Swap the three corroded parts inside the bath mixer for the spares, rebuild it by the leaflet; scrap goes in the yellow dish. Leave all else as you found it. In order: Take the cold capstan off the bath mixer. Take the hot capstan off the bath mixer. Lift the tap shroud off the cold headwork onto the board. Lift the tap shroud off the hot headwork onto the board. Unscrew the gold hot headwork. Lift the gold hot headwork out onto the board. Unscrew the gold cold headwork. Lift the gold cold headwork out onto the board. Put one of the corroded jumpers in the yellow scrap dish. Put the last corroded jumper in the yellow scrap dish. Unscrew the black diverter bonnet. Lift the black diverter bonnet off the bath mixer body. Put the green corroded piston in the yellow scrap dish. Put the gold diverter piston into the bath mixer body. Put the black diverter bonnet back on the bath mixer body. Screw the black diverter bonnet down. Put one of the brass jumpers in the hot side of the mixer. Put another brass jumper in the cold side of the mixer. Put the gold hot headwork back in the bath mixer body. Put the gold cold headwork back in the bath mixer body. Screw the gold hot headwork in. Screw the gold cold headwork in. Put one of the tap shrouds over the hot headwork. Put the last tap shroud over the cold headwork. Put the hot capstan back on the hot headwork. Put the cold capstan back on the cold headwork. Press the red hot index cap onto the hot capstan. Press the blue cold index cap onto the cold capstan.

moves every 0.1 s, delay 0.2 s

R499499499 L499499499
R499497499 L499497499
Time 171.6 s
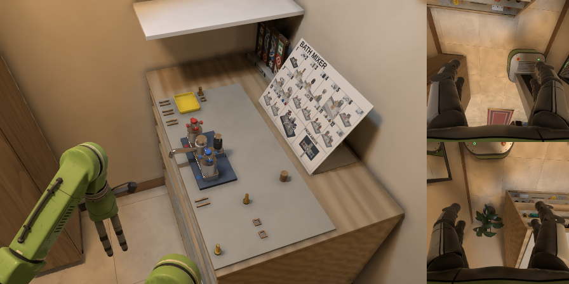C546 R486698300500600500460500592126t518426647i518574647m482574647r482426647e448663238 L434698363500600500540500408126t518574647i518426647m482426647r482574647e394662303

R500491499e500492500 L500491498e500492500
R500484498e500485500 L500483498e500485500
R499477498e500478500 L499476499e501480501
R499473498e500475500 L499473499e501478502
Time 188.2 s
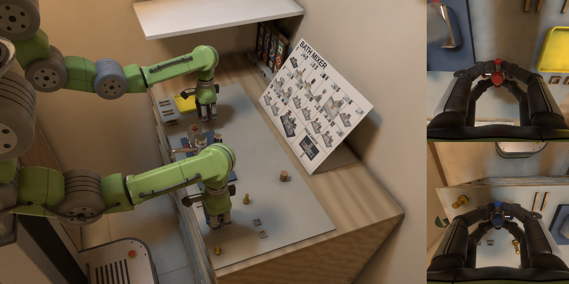C546 R503713376500600500467500594005t518489646i518511646m482510646r482489646e429651353 L494713486500600500467500594005t518510646i518490646m482489646r482510646e423648457

R498509499 L498509499
R499507499 L499507500
R499506500t500505498i500493497m500493497r500507497 L499505500t500494497i500510496m500510496r500491496
R499504500t500499500i500499500m500499500r500501500 L499503499t500501500i500501500m500501500r500499500
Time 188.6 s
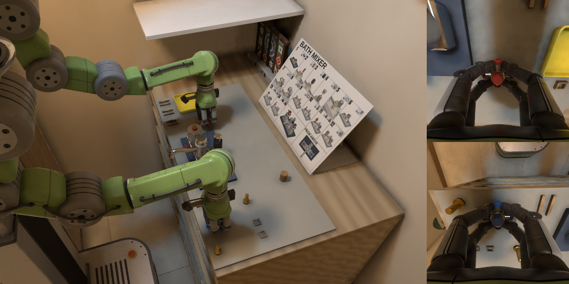C546 R503716375500600500467500594005t518489646i518511646m482510646r482489646e429652352 L494717486499600500467500594005t518510646i518490646m482489646r482510646e423649457

R499501500i500501500m500501500r500499500 L499501499i500499500m500499500r500501500
Rt500498500i500502500m500502500r500499500 Lt500501500i500498500m500498500r500501500
Rt500498500i500502500m500502500r500498500 Lt500501500i500498500m500498500r500501500
Rt500497500i500503500m500503500r500498500 Lt500502500i500497500m500497500r500502500
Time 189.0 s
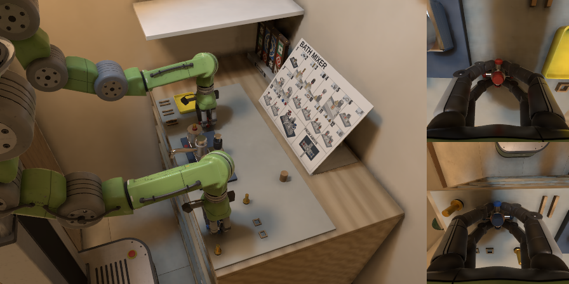C546 R503718376500600500467500594009t518487646i518512647m482512647r482487647e429653352 L494718486500600500467500594009t518513646i518488646m482488646r482512646e423650457

Rt500492500i500509500m500509500r500491500 Lt500509500i500491500m500491500r500509500
Rt500490500i500511500m500512500r500489500 Lt500511500i500489500m500489500r500512500
R499500499 L499500500
Li500494500
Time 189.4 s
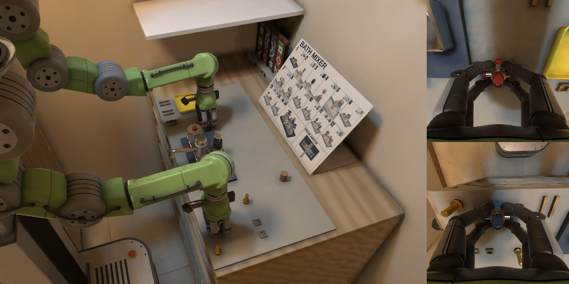C546 R503718376500600500467500594024t518479646i518519647m482519647r482480647e429653352 L494718486500600500467500594024t518521646i518481646m482480646r482519646e423650457

R499500500i500503500 L499500500
Rt500499500 L499500500m500499500
R499500500i500501500 Lm500499500
hold
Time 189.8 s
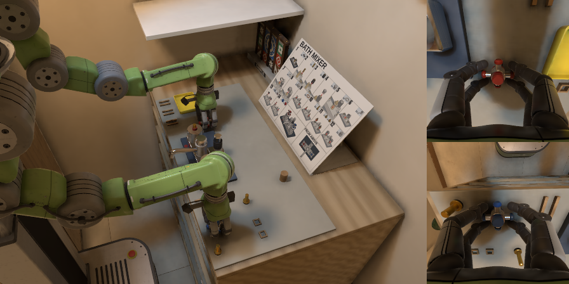C546 R503718376500600500467500594034t518475646i518525647m482525647r482475647e429653352 L494718486500600500467500594034t518525646i518475646m482475647r482525647e423650457

R499499499 L499498500
R499495499 L498495500
R499489500 L498489499
R499481500 L499480499
R499473500 L499471498
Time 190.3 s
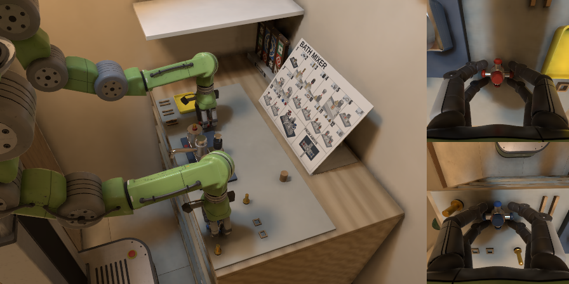C546 R503716376500600500467500594034t518475646i518525647m482525647r482475647e429652352 L494716486500600500467500594034t518525646i518475646m482475647r482525647e422649457

R499467499 L498464496
R499462500 L497460493
R499461500 L495459488
R499460502 L493460482
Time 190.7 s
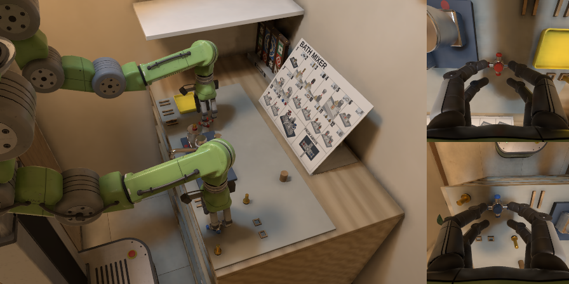C546 R503703376501600500467500594034t518475646i518525647m482525647r482475647e429648352 L493702485500600500467500594034t518525646i518475646m482475647r482525647e421645456

R499461508 L490465473
R498463515 L487472465t500504500i500497500m500497500r500503500
R496468526 L485484459t500509500i500491500m500491500r500509500
R494473536 L486496458t500510500i500490500m500490500r500510500
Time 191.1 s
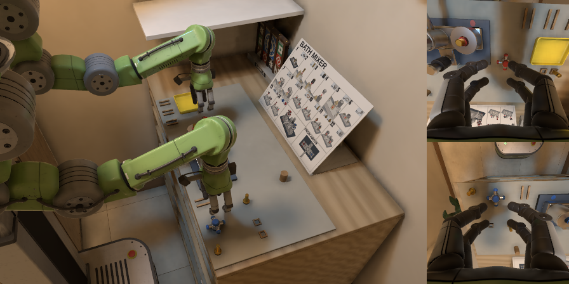C546 R503686379501600500467500594034t518475646i518525647m482525647r482475647e431641354 L490687474501600501467500594035t518525646i518474646m482474647r482526647e417640452

R493479545 L488509464
R492484551 L491518474
R492489553 L495521485
R492493553 L499519493
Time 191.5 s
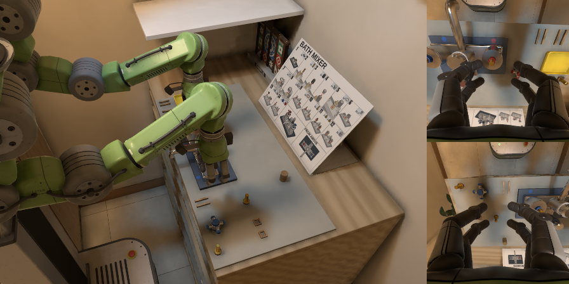C546 R500677397501600499467501594034t518475646i518525647m482525647r482475647e436636360 L485689459500600501467499594054t518535646i518465646m482465647r482535647e410642446

R492500548 L500512498
R493508539t500497500i500503500m500503500r500497500 L500506500
R495518527t500492500i500508500m500508500r500491500
R496527516t500490500i500510500m500510500r500490500e502509505 Le501505500
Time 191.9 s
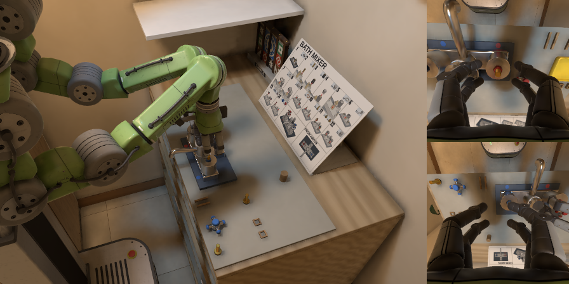C546 R497677418500600499467501594035t518474646i518526647m482526647r482475647e441636370 L485695458500600500467500594054t518535646i518465646m482465647r482535647e410644446

R498531507t500493500
R499531502
R501526499
R502521499 L499500499
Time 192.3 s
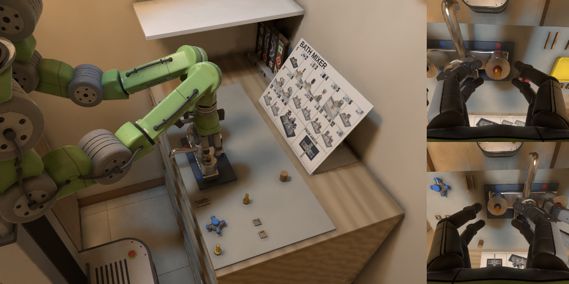C546 R496689423500600499467501594054t518465646i518535647m482535647r482465647e441641372 L485695458500600500467500594054t518535646i518465646m482465647r482535647e410646446

R502512499
R501506499
hold
hold
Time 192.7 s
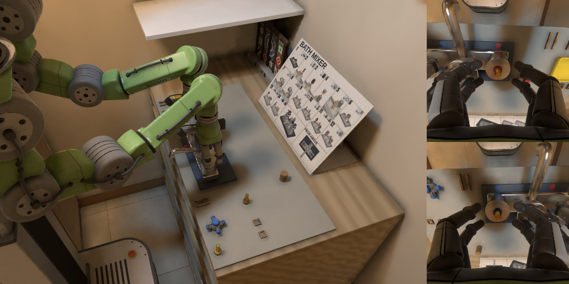C546 R497695423500600500467500594054t518465646i518535647m482535647r482465647e441644371 L485696458500600500467500594054t518535646i518465646m482465647r482535647e410646446

hold
R499507500 L499507499
R499514500t500503500i500497500m500497500r500503500 L499514500500501500500t500498500i500503500m500503500r500497500
R499514499t500508500i500492500m500491500r500509500 L500515500t500492500i500508500m500508500r500492500
R499510499t500502500i500498500m500498500r500502499 L500510500t500498500i500501500m500502500r500498500
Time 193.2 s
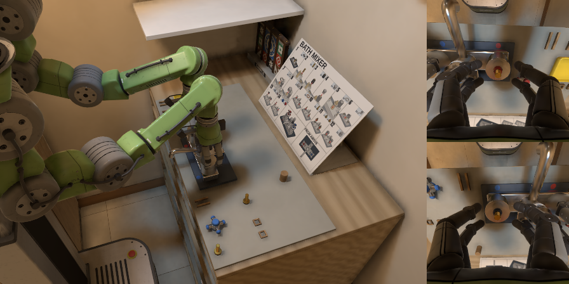C546 R497698423500600500467500594054t518465646i518535647m482535647r482465647e440646371 L485698458500600500467500594054t518535646i518465646m482465647r482535647e410647446

R499505499t500505499i500491498m500491498r500509498 L499505499t500495500i500508499m500508499r500492499
Rt500502500i500498500m500497500r500503500 Lt500498500i500502500m500502500r500498500
Rt500504500i500495500m500495500r500504500 Lt500496500i500505500m500505500r500495500
Rt500504501i500496501m500497501r500499501 Lt500496500i500504500m500504500r500496500
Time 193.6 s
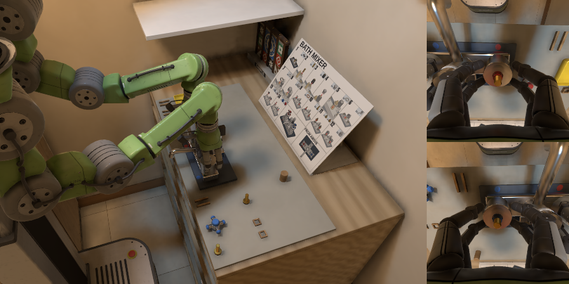C546 R497701423500600500467500594040t518471646i518528646m482527646r482473646e440647371 L485702458499600500468500595041t518529646i518472646m482472646r482528646e410648446

Rt500501500i500498500m500498500r500502500 Lt500499500i500502500m500502500r500498500
Rt500507498i500490497m500489497r500512497 Lt500493498i500510497m500511497r500489497
Rt500511496i500484494m500483494r500519494 Lt500487496i500519494m500519494r500481494
Ri500485495m500484495r500517495 Lt500485495i500522492m500523492r500478492
L499498499i500521493m500521493
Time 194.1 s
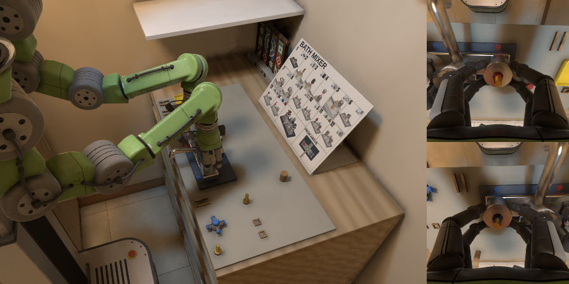C546 R497701423500600500467500594035t518474646i518525646m482525646r482475646e440647371 L485702458500600500468500595035t519526646i518475646m482475646r482525646e410648446

R499495499m500486496 L499495499m500520493
R499490499 L499490499
R499483500e503496502 L499482500
R499475500500501500500e504495503 L499475500
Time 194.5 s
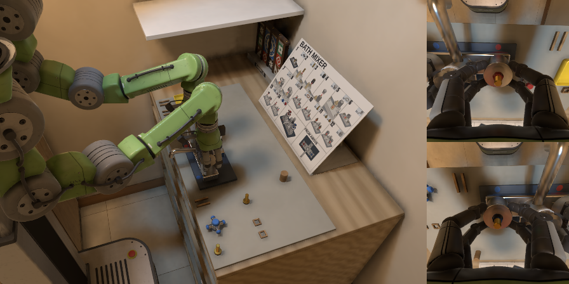C546 R497700423500600500467500594034t519475646i518525646m482524646r482475646e440646371 L485700458500600500468500595033t519525646i518476645m482476646r482524646e410647446

R499468500t500510497i500484495m500483495r500518494e504488503 L499469499
R500465499t500512496i500482494m500481493r500520493 L499465499
R503467498t500514496i500480493m500479493r500522492 L501466502500500500500
R508472497 L505472507
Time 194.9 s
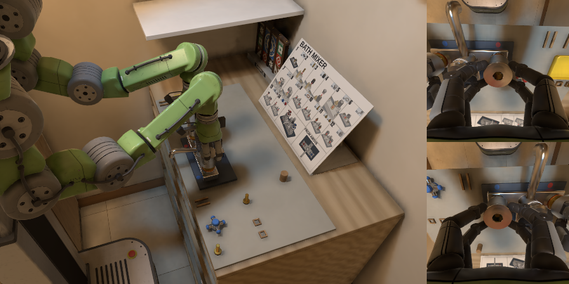C546 R497689423500600500468500595034t519475646i518525646m482524646r482475646e441642372 L485689458500600500468500595033t519525646i518476645m482476646r482524646e410641446

R517485495t499513496 L512485513e517492507
R526498493 L519498520
R535513491 L524513526
R540522490 L528522531
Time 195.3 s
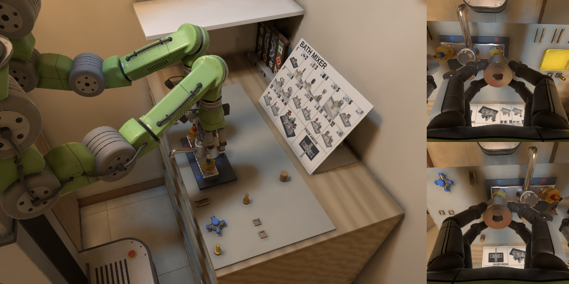C546 R502681421500600500468500595033t519476646i518524645m482524646r482476646e446638374 L489681462500600500468500595033t519525646i518476645m482476646r482524646e417637448

R541529488 L528528532
R541529488 L528528532
R541529488 L527528532
R540529488 L527528532
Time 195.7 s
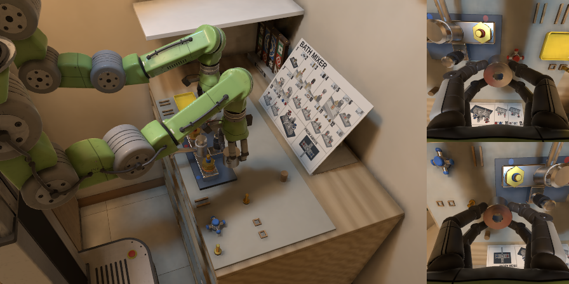C546 R520691417499600499468500595033t519476646i518524645m482524646r482476646e458639375 L501690475498600499468500595033t519525646i518476645m482476646r482524646e429639455

R538528489 L526528530
R534526490 L524527528
R525522492 L519523521
R516519495 L512518515
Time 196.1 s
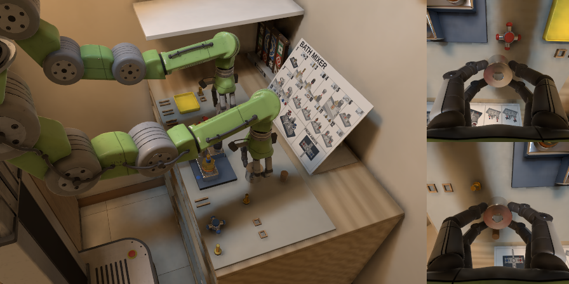C546 R537703413499600499468500595033t519476646i518524645m482524646r482476646e471636377 L513703489498600499467500595033t519525646i518476645m482477646r482524646e442635464

R507513497e511490502 L505513507
R501508498t499510497i501485495m501485495r501516495e506492502 L500509502t499490497i501515495m501515495r501484495
R498504499t500503499i500495499m500495499r500506499e503497501 L498504499t500497499i500505499m500505499r500495499
R498502499t500499500i500501500m500501500r500499500e503499501 L498502498t500501500i500499500m500499500r500501500
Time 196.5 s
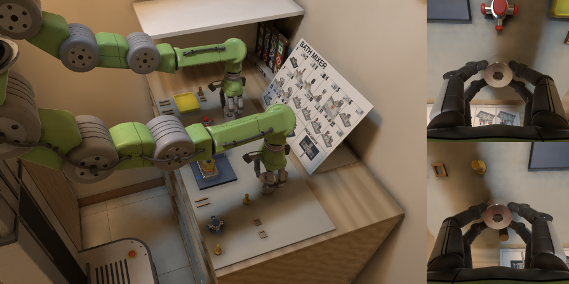C546 R544711411499600500468500595033t519476646i518524645m482524646r482476646e475633378 L518711495499600499467500595033t519525646i518476645m482477646r482524646e447631467

Rt500499500i500501500m500501500r500499500e503498501 L499500499t500501500i500499500m500499500r500501500
Rt500498500i500501500m500501500r500498500 Lt500502500i500498500m500498500r500501500
Rt500498500i500502500m500502500r500498500 Lt500502500i500498500m500498500r500502500
Rt500494500i500505500m500506500r500494500 Lt500506500i500495500m500493500r500506500
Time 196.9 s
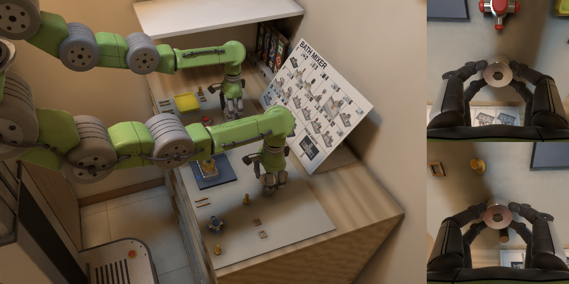C546 R544712411500600500468500595037t519474646i518527646m482526646r482474646e475633378 L518712494500600500468500595037t519527646i518473646m482474646r482526646e447632467

Rt499491500i500509500m500510500r500491500 Lt499509500i500491500m500490500r500509500
Rr500493500 Lt499506500m500492500
Rt499497501i500504501m500504501 Lt499503501i500496501
Lt500500501r500502501
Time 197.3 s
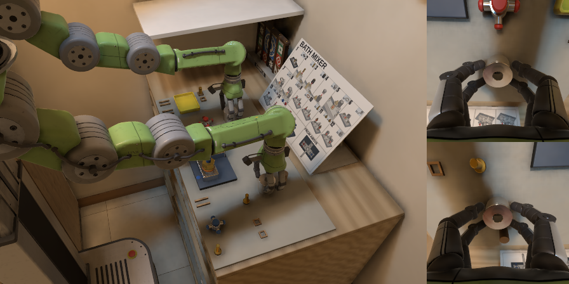C546 R544712411500600500468500595053t519465646i518534646m482534646r482466646e475633378 L518712495500600500468500595053t519535646i518466646m482466646r482534646e447632467

L498498499
R498498499 L498497499
R498494499 L498494499
R498489499 L498490499
